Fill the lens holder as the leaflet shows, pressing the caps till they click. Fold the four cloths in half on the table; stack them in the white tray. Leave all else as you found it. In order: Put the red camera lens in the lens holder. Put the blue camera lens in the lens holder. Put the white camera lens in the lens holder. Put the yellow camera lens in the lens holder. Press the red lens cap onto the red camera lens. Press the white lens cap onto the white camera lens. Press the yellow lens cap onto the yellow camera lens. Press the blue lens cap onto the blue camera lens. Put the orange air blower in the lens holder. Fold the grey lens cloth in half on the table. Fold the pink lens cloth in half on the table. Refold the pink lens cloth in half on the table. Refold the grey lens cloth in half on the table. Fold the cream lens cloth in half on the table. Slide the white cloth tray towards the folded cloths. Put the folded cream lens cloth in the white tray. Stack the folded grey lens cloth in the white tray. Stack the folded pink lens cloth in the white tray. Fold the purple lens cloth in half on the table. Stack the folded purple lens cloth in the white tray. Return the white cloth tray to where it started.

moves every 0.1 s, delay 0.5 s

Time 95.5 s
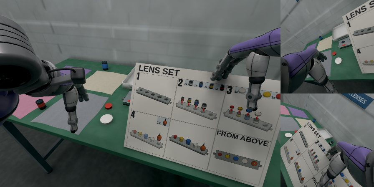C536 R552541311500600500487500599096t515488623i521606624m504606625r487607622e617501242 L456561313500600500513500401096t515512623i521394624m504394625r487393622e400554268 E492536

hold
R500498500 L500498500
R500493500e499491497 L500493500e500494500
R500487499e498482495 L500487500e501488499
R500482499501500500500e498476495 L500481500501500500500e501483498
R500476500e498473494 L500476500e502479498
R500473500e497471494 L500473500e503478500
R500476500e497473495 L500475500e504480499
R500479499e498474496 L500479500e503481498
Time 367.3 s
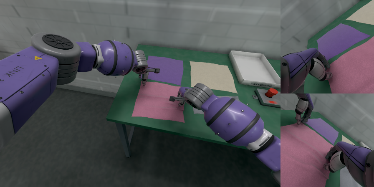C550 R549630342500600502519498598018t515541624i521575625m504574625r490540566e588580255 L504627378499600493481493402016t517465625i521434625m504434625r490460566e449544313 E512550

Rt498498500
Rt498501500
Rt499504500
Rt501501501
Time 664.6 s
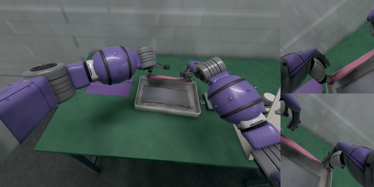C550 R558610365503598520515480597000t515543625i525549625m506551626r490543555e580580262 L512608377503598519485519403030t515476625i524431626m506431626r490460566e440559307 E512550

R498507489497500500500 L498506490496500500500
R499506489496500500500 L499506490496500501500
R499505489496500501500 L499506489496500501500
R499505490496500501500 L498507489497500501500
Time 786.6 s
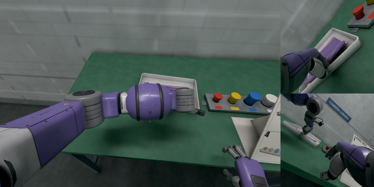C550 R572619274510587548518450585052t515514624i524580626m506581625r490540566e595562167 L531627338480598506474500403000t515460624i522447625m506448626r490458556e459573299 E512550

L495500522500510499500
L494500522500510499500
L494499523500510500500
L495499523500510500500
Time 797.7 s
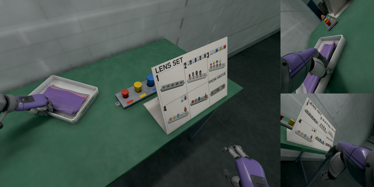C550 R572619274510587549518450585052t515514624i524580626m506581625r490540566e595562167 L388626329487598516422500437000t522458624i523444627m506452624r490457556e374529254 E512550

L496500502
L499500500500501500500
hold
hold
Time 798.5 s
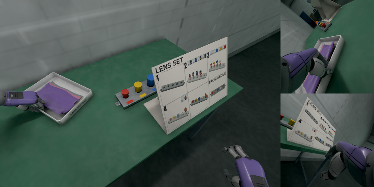C550 R572619273510587548518450585052t515514624i524580626m506581625r490540566e595562167 L378626333490598519412500453000t522458624i523443627m506453624r490457556e376534259 E512550

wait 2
Lt488492495i498505497m501488505
Lt487491494m501482507
Lt486489493m501481507
Lt489485492i499507498m500491504
Lt490481490i499507498m500505499
Lt491481490m500510497
hold
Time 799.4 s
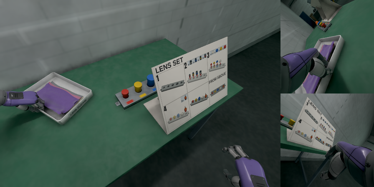C550 R572619273510587548518450585052t515514624i524580626m506581625r490540566e595562167 L378626332490598519412500453000t520459624i522442626m506449626r490457556e376534259 E512550

hold
hold
hold
Lt495485493i500509498m500503499
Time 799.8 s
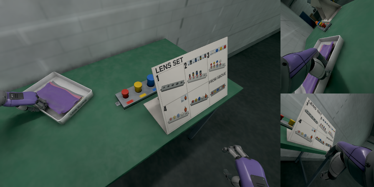C550 R572619273510587548518450585052t515514624i524580626m506581625r490540566e595562167 L378627332490598519412500452003t515457622i520439627m507439630r490457556e376534259 E512550

Lt497493497i500504499m500501499
L501499501t500501500i500500499m500499500
Li500499500
L500495501t499502500i500498500m500498500
L499490500t499502500i499497500m500497500
L499487500t499503500i499496500m500496500
L500488500t499512501i501495499m500490498r500502504
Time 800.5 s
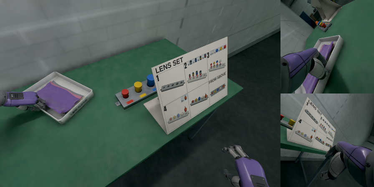C550 R572619273510587548518450585052t515514624i524580626m506581625r490540566e595562167 L378627332490598519412500452001t515456622i519438627m507443628r490457556e376534259 E512550

L500489500i501498499m500493497r500501505
L499489500t500508502i503501499m500496498r500501505
Lm500500499r500501506
L500498499t501501501i503502500r500501505
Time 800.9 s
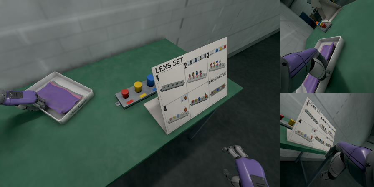C550 R572619273510587548518450585052t515514624i524580626m506581625r490540566e595562167 L378624333490598519412500453007t515460622i519436627m507440629r490457556e375533258 E512550

Lm500501499r500501504
L500500500
Lt500501500m500501500
hold
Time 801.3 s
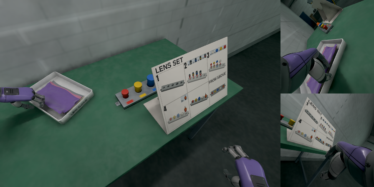C550 R572619273510587548518450585052t515514624i524580626m506581625r490540566e595562167 L377619333490598519412500453022t514471624i521433626m507433626r490458561e374531256 E512550

hold
hold
hold
Re499500500 L499498500499494500500t500501500i500498500m500498500e498501494
L497496499499488499500t500507500i500493500m500493500
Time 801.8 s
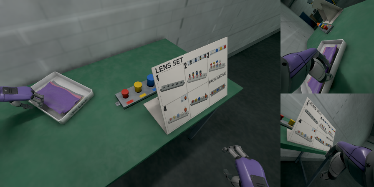C550 R572619273510587548518450585052t515514624i524580626m506581625r490540566e595562167 L378619332490598519412500453022t515472625i524435626m506435626r490460566e374530256 E512550

L496494499499484499500t500512500i500487500m500488500
L497496497498484499500t500517500i500484500m500484500
L497496498498485499500t500518500i500482500m500482500
L497495498499486499500t500519500i500482500m500482500
L497495498499486499500t500518500i500483500m500482500
L497496499499485498500t500518498i500487499m500482499
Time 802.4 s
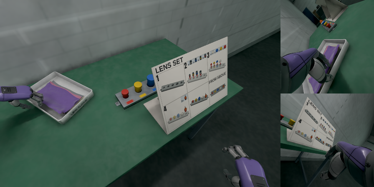C550 R572619273510587549518450585052t515514624i524580626m506581625r490540566e595562167 L377617332489598516419500441034t515478625i524428626m507428626r490460566e374530253 E512550

L497498499499484498500i500491499
L497499499499484499500i500493498
L497500500500484499500i500496499m500498500
L496500500500484498500
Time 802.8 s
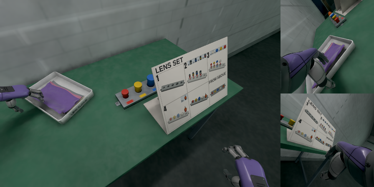C550 R572619273510587548518450585052t515514624i524580626m506581625r490540566e595562166 L375616331487599511434500425080t515501625i524405626m507406626r490460566e373527249 E512550

L495499499500483498500
L496499499500483499500
L497499500500483499500
L498499500500484498500
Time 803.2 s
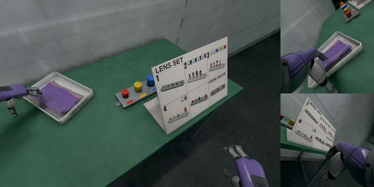C550 R572619273510587548518450585052t515514624i524580626m506581625r490540566e595562166 L374615330487599507454500411096t515512623i524395624m507394625r490460566e373525247 E512550

L497499500499484497500
L496500500499484498500
L496500500500483498500
L496499500500483498500
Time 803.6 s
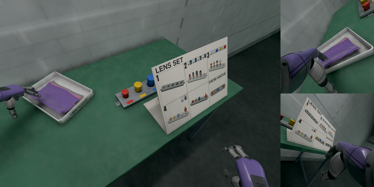C550 R572619273511587548518450585052t515514624i524580626m506581625r490540566e595562167 L372615330488599503477501403096t515512623i524394624m507393625r490460566e373520248 E512550

L495499499500483499500
L496500499500483499500
L497500500500483499500
L499501501501483499500
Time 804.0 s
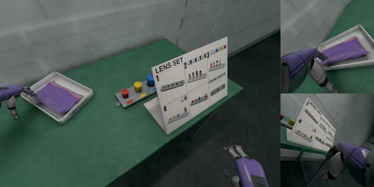C550 R572619273510587548518450585052t515514624i524580626m506581625r490540566e595562166 L371615330491600500501500400096t515512623i524394624m507393625r490460566e373519249 E512550

L499501501501483499500
L499502501501483499500
L499502500501483499500
L499502500501483499500
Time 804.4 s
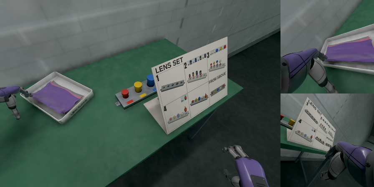C550 R572619273510587548518450585052t515514624i524580626m506581625r490540566e595562166 L369615330493600498526500403096t515512623i524394624m507393625r490460566e373521248 E512550

L499502500501483499500
L500502501501483499500
L499501501500483499500
L499501501500483499500
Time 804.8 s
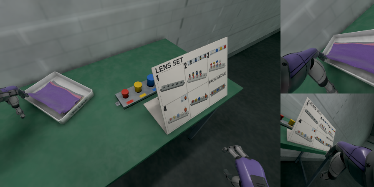C550 R572619273510587548518450585052t515514624i524580626m506581625r490540566e595562166 L369615330495600498550501413096t515512623i524394624m507393625r490460566e373523249 E512550

L499502501501483499500
L499502501501484499500
L499502501501483499500
L499502501501484499500
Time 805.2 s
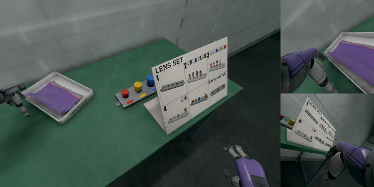C550 R572619273510587548518450585052t515514624i524580626m506581625r490540566e595562166 L369616330498600499570501429096t515512623i524394624m507393625r490460566e373526252 E512550

L500507501500489500500
L500511500
L500514500
L500514501
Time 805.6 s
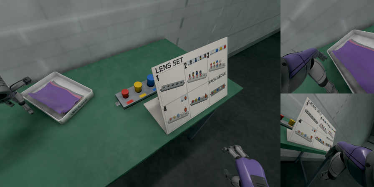C550 R572619273510587548518450585052t515514624i524580626m506581625r490540566e595562166 L368617330500600500586500449096t515512623i524394624m507393625r490460566e374529255 E512550

L501515501
L501514500
L500508500
L500503500
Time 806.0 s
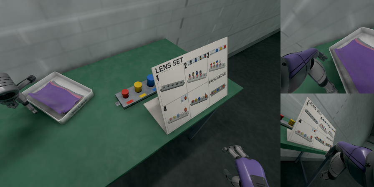C550 R572619273510587548518450585052t515514624i524580626m506581625r490540566e595562166 L368621331500600500590500457096t515512623i524394624m507393625r490460566e375532258 E512550

hold
hold
L502500504
L504500508
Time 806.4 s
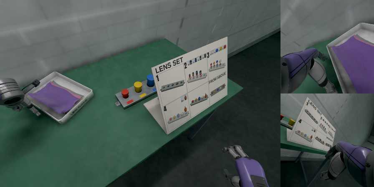C550 R572619273510587548518450585052t515514624i524580626m506581625r490540566e595562166 L369626331500600500590500457096t515512623i524394624m507393625r490460566e376534260 E512550

L505500509
L506500509
L508500512500503500500
L510500515500505500500
L512500517500506500500
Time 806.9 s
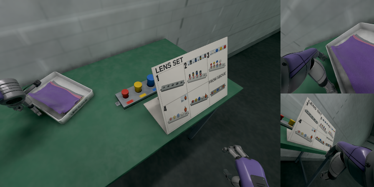C550 R572619273510587548518450585052t515514624i524580626m506581625r490540566e595562167 L369626333500600500590500457096t515512623i524394624m507393625r490460566e376535261 E512550

L511499517500507500500
L511500517500507500500i501500500
L510500516501506500500
L510501516501506500500
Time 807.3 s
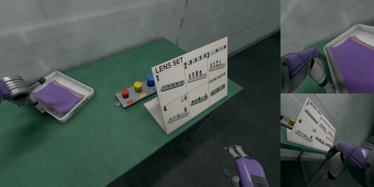C550 R572619273511587548518450585052t515514624i524580626m506581625r490540566e595562167 L373626337500600499589500454096t514512623i523394624m507393625r490460566e378538264 E512550

L508501514500506500500e505503510
L508500514500506500500
L509499514500505500500
L509500514500505500500i502500500
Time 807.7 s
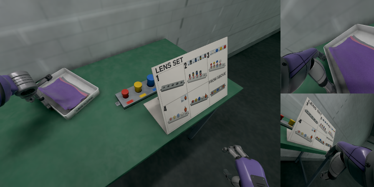C550 R572619273510587548518450585052t515514624i524580626m506581625r490540566e595562167 L377626344500600500584500446096t515512623i523394624m507393625r490460566e380541268 E512550

L509500514500506500500
L508500514500506500500
L507501513500505500500i501500500
L504501509
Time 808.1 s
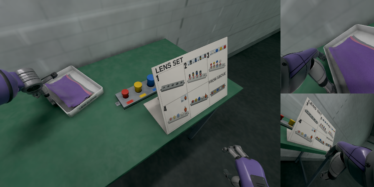C550 R572619274510587548518450585052t515514624i524580626m506581625r490540566e595562167 L381626351500600500580500439096t515512623i523394624m507393625r490460566e382542271 E512550

hold
hold
hold
Li501499499
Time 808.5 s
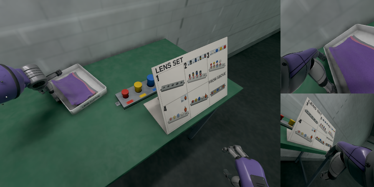C550 R572619274510587548518450585052t515514624i524580626m506581625r490540566e595562167 L384626357500600500574500433096t515512623i524395625m507393625r490460566e384544275 E512550

hold
Li501498499
L501500500
Li501496498
Li501495498
hold
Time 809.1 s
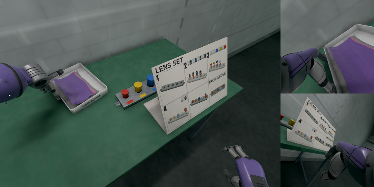C550 R572619274510587548518450585052t515514624i524580626m506581625r490540566e595562167 L384626357500600500574500433096t515512623i524396625m507393625r490460566e384545275 E512550

Li501495498
Li501495498
hold
Li502495498
hold
hold
Li501496498
hold
hold
Li500496498
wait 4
Li501495497
Li501494497
hold
Li501494497
hold
hold
Li501495497
hold
hold
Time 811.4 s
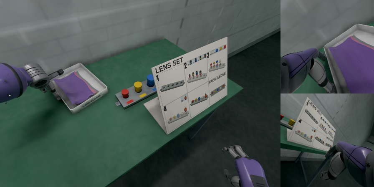C550 R572619274510587548518450585052t515514624i524580626m506581625r490540566e595562167 L384626357500600500574500433096t515512623i524392623m507393625r490460566e384545275 E512550

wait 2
Li500495497
Li500495497
hold
L503500504500502500500i501497498
L507500510500504500500i500501500
L511500513500505500500i501502501
L512500513500505500500
L512500513500505500500
L511499513500505500500i501500500
L511500514500505500500
L511500515500505500500
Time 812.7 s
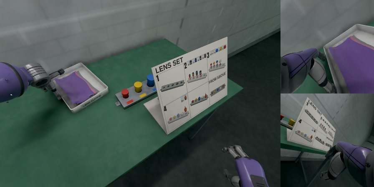C550 R572619274511587548518450585052t515514624i524580626m506581625r490540566e595562167 L386626360500600500572500430096t515512623i523394624m507393625r490460566e386546277 E512550

L512500514500505500500
L514500513
L515500513501502500500e510501511
L515500513t501500500i501501500
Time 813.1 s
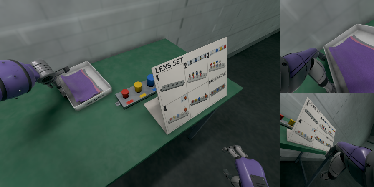C550 R572619274511587548518450585052t515514624i524580626m506581625r490540566e595562167 L391626365500600499567500425096t515512623i523394624m507393625r490460566e389548281 E512550

L514500513500501500500
L515500513500502500500i501500500
L515500513t502500500
L515500513500501500500t502501500
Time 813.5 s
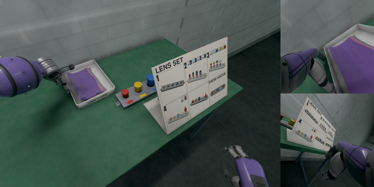C550 R572619274511587548518450585052t515514624i524580626m506581625r490540566e595562167 L397626371500600499562500422096t514512623i523394624m507393625r490460566e393549285 E512550

L512500510
L506499505
hold
Lt502500500
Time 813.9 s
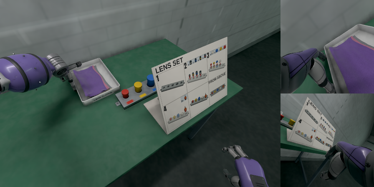C550 R572619274510587548518450585052t515514624i524580626m506581625r490540566e595562167 L403627377500600500560500420096t514512623i524394624m507393625r490460566e398551290 E512550

hold
Lt502499500i499500500
hold
hold
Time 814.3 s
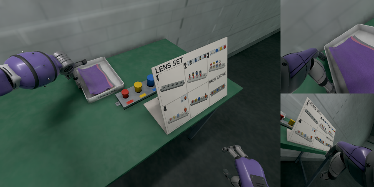C550 R572619274510587548518450585052t515514624i524580626m506581625r490540566e595562167 L407626380500600500560500420096t515513623i524394624m507393625r490460566e401552292 E512550

Lt502500499
Lt502499499
Lt503498500
Lt502497501
Lt500497501
Lt501498501
Lt504499500
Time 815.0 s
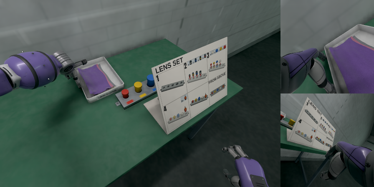C550 R572619274510587548518450585052t515514624i524580626m506581625r490540566e595562167 L406626380500600500560500420096t515511622i524394624m507393625r490460566e401552292 E512550

hold
Lt504499500
hold
hold
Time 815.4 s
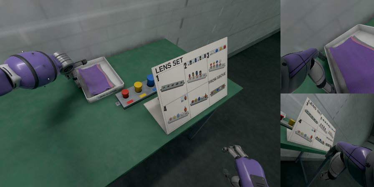C550 R572619274510587548518450585052t515514624i524580626m506581625r490540566e595562167 L406626380500600500560500420096t515509623i524394624m507393625r490460566e401552292 E512550

L501500500500500500500
Lt502499500
hold
hold
hold
Lt501500500
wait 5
L505501505
L511501509
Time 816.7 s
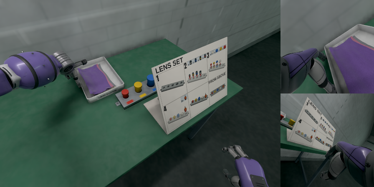C550 R572619274510587548518450585052t515514624i524580626m506581625r490540566e595562167 L407626380500600500560500420096t516508623i524394624m507393625r490460566e400552292 E512550

L514500510
L515500509
L514500509
L514500510
L513500510500499500500t502500501i501500500
L513500510
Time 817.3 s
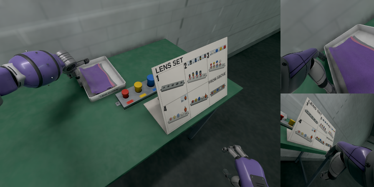C550 R572619274511587548518450585052t515514624i524580626m506581625r490540566e595562167 L410626383500600500560500420096t516508623i523394624m507393625r490460566e404553295 E512550

L513500510
L513501509t503499500
L508501505
Lt502500499
